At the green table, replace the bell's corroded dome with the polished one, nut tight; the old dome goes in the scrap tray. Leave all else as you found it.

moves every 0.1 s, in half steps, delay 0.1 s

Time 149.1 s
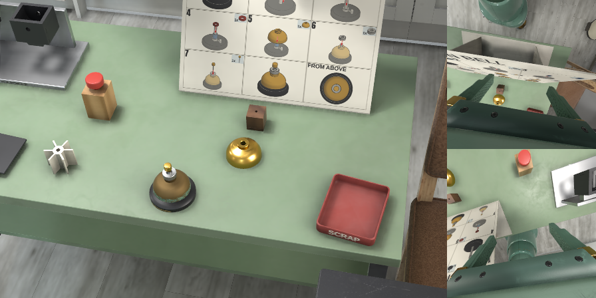C549 R445718562500600499404501529110e396640611 L537718548499600499595500470110e604669574

hold
B501501497
B502504488
R500500500 L500500500 B504508476
B506512465
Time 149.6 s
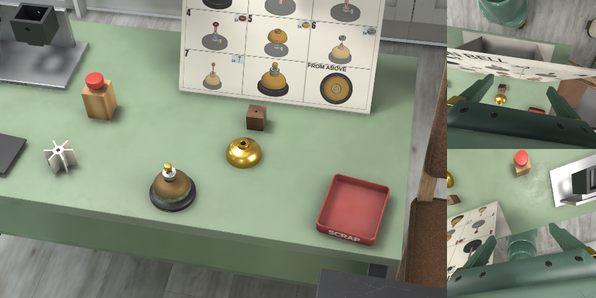C549 R443718563500600499405501532110e396640612 L534718546499600499595500468110e603669572

B508516454
B510519444
B512521437
B514523431
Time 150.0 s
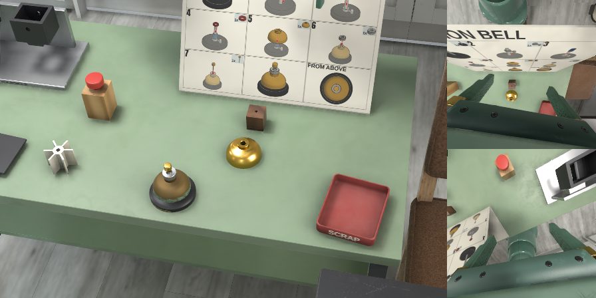C549 R434718567500600499411501546110e395640622 L522718537499600499589500454110e594669554

B514525426
B514526423
B515526423
B515525426
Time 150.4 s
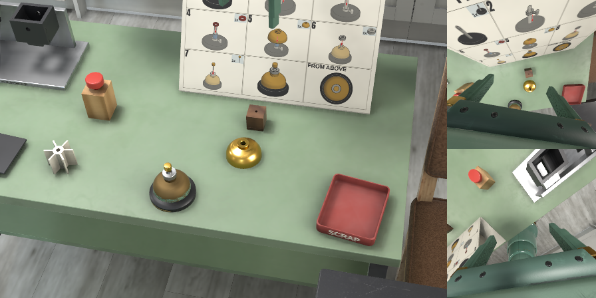C549 R421718576500600499424501565110e396640638 L500718527499600500576500435110e575669527

B513523430
B512522435
B511520442
B509517451
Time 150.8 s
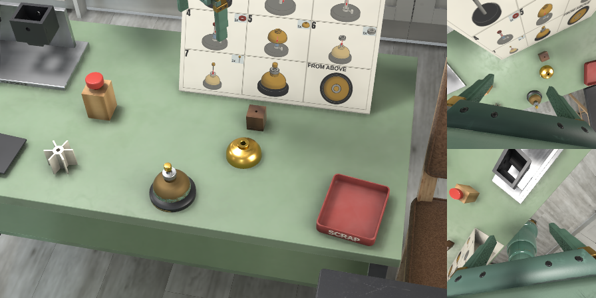C549 R412718587500600499439501579110e400640653 L479718522499600500561500421110e551669507

B507513461
B505509473
B503505485
hold
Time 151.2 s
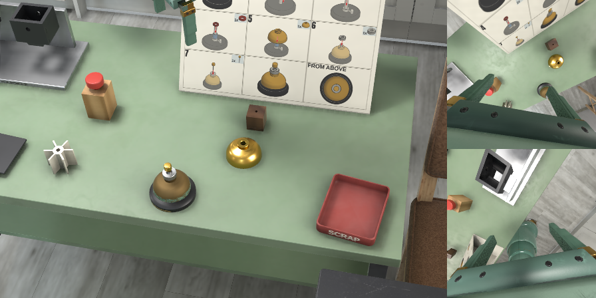C549 R408718593500600499448501585110e403640661 L467718521499600500552500415110e536669497

hold
hold
hold
L501506491500514500460
L501514477500534500460
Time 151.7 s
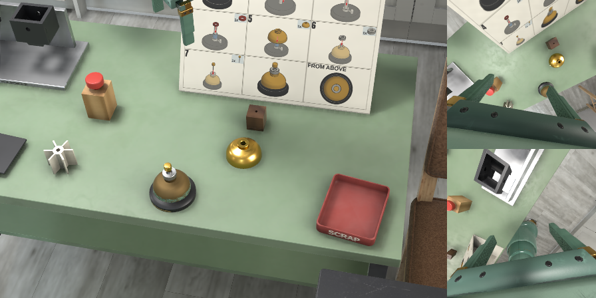C549 R408718593500600499448501585110e404640662 L467718521499600500552500414110e535669496

L499524461500560500460
L498532448500582500462
L495538442500594500500
L494540439499598502500
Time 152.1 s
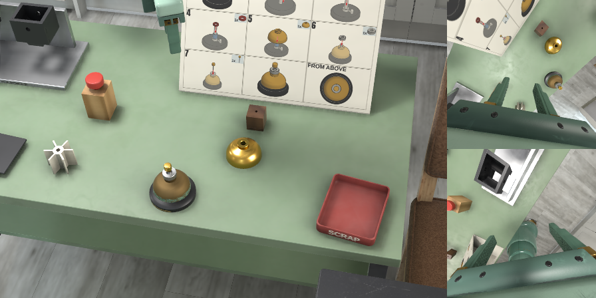C549 R408718593500600499448501585110e404640662 L467723513499600501511501401036e537673497

L494540439499600502500
L497540438499600502500
L496540440499598502500
L495540442497598501500
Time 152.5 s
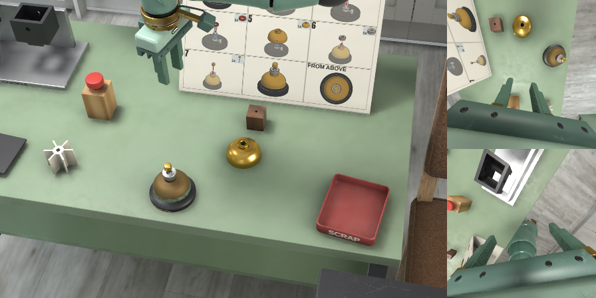C549 R408718593500600499448501585110e404640662 L465732499500600502440501420036e537679499

L496538440497598501500
L497538438499600502500e486530515
L495536437499600502500
L494534439499598502500
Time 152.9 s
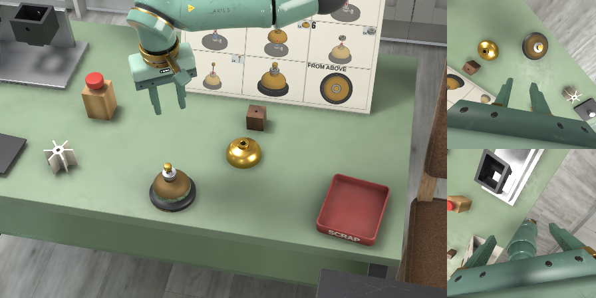C549 R408718593500600499448501585110e404640662 L464741486501600502401501483036e534685502

L494530444499594502500
L493526448497588501500
L495520459496570502500
L496514469498550503500
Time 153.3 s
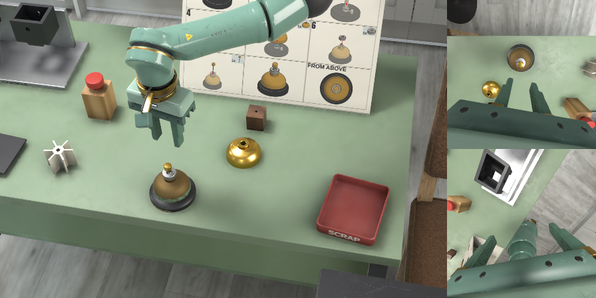C549 R408718593500600499448501585110e404640661 L463748473502600502414501552036e527688504

L500510478499532502500
L499506487499518502500
L498500492497510501500
L499498494498506499500
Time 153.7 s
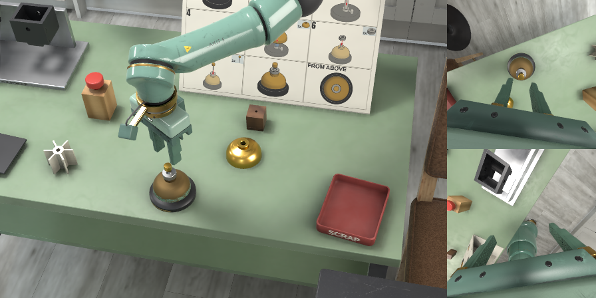C549 R408718593500600499448501585110e404640661 L462751468501600501432500573036e524689505

L499498497500502500500
L498498499
hold
hold
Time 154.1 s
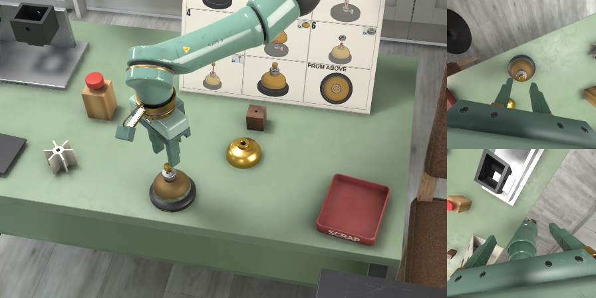C549 R408718593500600499448501585110e404640661 L462750467501600501434500575036e523688505

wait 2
L502506501
L503514499
L500522500
L499528502
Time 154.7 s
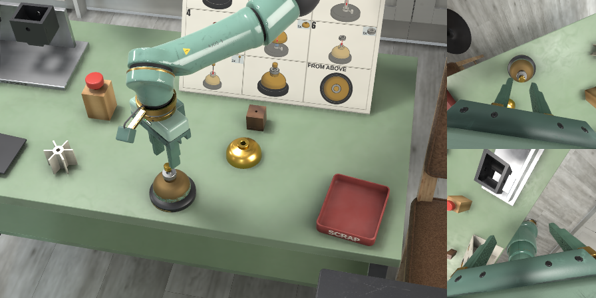C549 R408718593500600499448501585110e404640661 L462752467501600500433500575036e523689506

L500530500
L500528500
L500520500
L502512501
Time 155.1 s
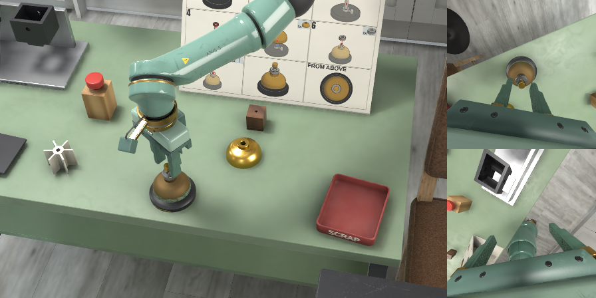C549 R408718593500600499448501585110e404640661 L462759467501600501434500575036e521691508

hold
hold
hold
L500500500500500500476
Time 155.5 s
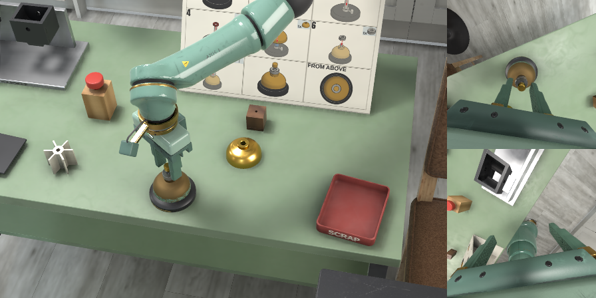C549 R408718593500600499448501585110e404640661 L462760467501600500433500575036e520691508

hold
hold
hold
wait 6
L500486500
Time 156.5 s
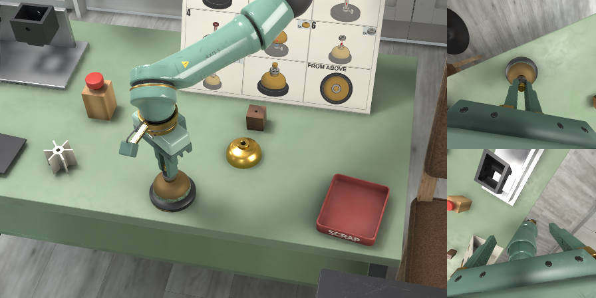C549 R408718593500600499448501585110e404640661 L462760467501600501433500575014e520691508

L500474500
L503460499500500500497
L504452500
L502454504
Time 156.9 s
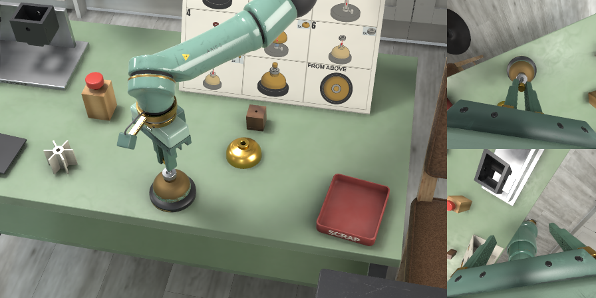C549 R408718593500600499448501585110e404640661 L462754467501600500434501575014e522690507

L501462503500500500500
L499474502
L499482502
L499488502
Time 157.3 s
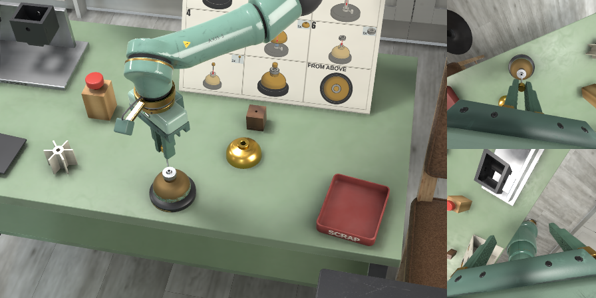C549 R408718593500600499448501585110e404640661 L462747467501600500434501575014e524688505

hold
L500496500
hold
hold
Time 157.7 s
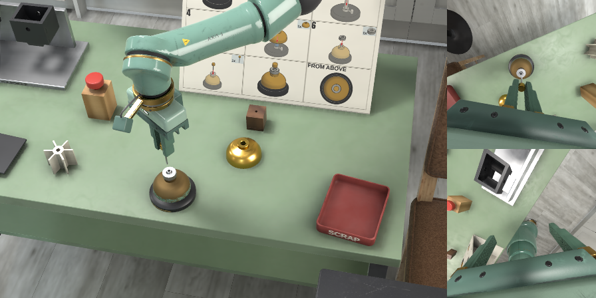C549 R408718593500600499448501585110e404640661 L462746467501600500434501575014e524687505

hold
L513500513500502500500
L525498528500506500500
L545500545500512500500
L563502562500516500500
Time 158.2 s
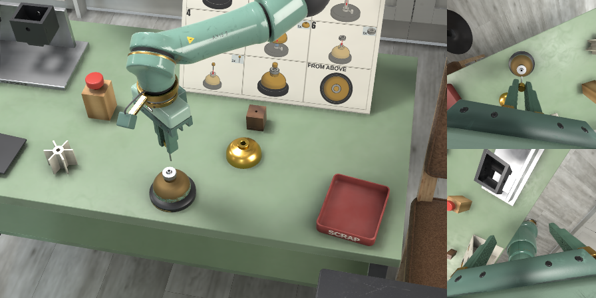C549 R408718593500600499448501585110e404640661 L463746469501600500435501576014e529688504

L572500573502516501500
L574498577503516499500
L573498578503518499500
L571498579503518499500
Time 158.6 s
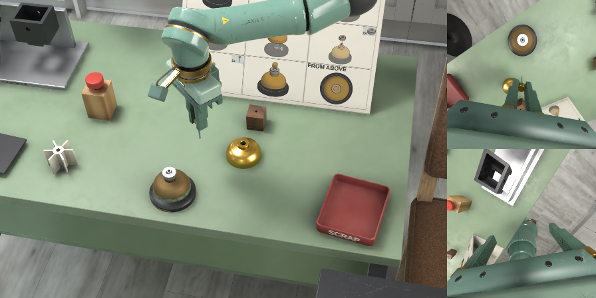C549 R408718593500600499448501585110e404640661 L479746485500600499445501583014e550686502

L573498578503518499500
L573500575501518498500
L568502572501518498500
L560504562503514499500
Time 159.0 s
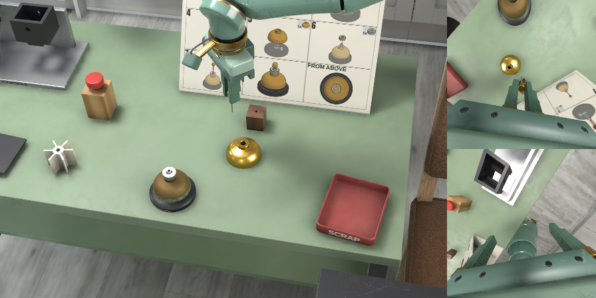C549 R408718593500600499448501585110e404640662 L495746501500600499457501590014e566677502

L543514544503510499500
L523526527503506499500
L510524514501504498500
L506518506
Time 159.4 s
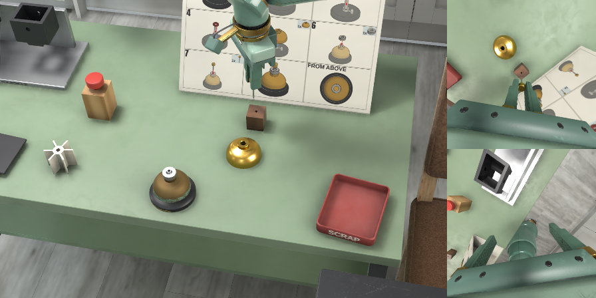C549 R408718593500600499448501585110e404640662 L504749511500600500464501593014e572671503

L503510502
L501504503
L500502500
L501502498
